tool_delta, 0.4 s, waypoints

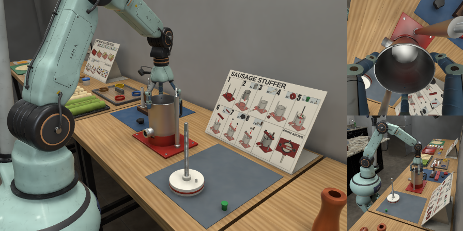R -52 386 1042, 0 100 0, 78 0 62, 113, tips 0 -67 147, 56 31 147, -54 30 147. Base. Camera 566, -1 40 92, 100 3 0

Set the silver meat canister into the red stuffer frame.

R501498501500500500478t500500501i500500501m500500501
